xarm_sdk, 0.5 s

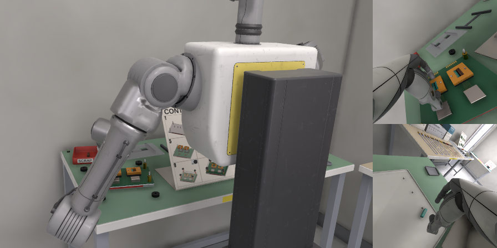R 504 -495 80, 0 0 -100, -91 -43 0, 21, tips 16 25 122, 17 76 124, 7 47 80, -11 43 71. L 496 201 36, 4 -10 -99, -97 25 -7, 22, tips 15 -24 122, 18 -76 124, 7 -49 68, -11 -47 60. Base. Camera -638 564 589, 83 -48 -30, -49 -87 4
right.set_servo_cartesian([503.9, -495.1, 80.4, -179.8, -0.1, -64.8])
right.set_gripper_position(168)
right.move_thumb(15.5, 25.1, 122.1)
right.move_index(17.0, 76.5, 123.8)
right.move_middle(7.0, 47.2, 79.7)
right.move_ring(-10.8, 43.5, 71.3)
left.set_servo_cartesian([496.3, 200.8, 35.6, -176.3, -5.0, -105.0])
left.set_gripper_position(182)
left.move_thumb(15.4, -24.2, 121.9)
left.move_index(17.8, -76.4, 123.8)
left.move_middle(6.8, -48.7, 68.0)
left.move_ring(-10.9, -46.7, 60.1)
base.move(0.0, 0.0, 0.0)

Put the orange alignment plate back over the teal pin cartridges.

right.set_servo_cartesian([503.9, -495.2, 80.4, -179.8, 0.0, -64.8])
right.set_gripper_position(169)
right.move_thumb(15.8, 24.9, 122.2)
right.move_index(16.8, 76.5, 123.8)
right.move_middle(7.0, 47.2, 79.8)
right.move_ring(-10.8, 43.8, 71.0)
left.set_servo_cartesian([496.6, 201.0, 34.8, -176.2, -5.0, -105.0])
left.set_gripper_position(238)
left.move_thumb(15.2, -19.2, 121.7)
left.move_index(17.2, -81.5, 123.7)
left.move_middle(6.8, -48.2, 69.9)
left.move_ring(-10.9, -45.7, 62.0)
base.move(0.0, 0.1, 0.0)
